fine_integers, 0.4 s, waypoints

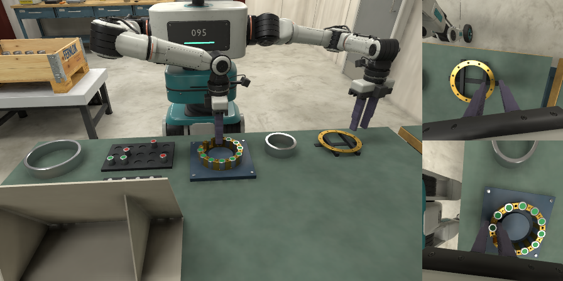R 301 57 907, 0 0 -100, 100 3 0, 21. L 277 546 928, 0 0 -100, -28 96 0, 34. Base. Camera 1078 24 1405, -84 1 -55, 2 100 -2
30104,5741,90749,21881,22512,13,2083,27675,54577,92758,-4471,31091,-57,3401,0,0,0

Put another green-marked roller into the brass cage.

30110,5724,90218,21880,22511,19,3582,27673,54576,92757,-4471,31091,-57,3401,-5,0,0
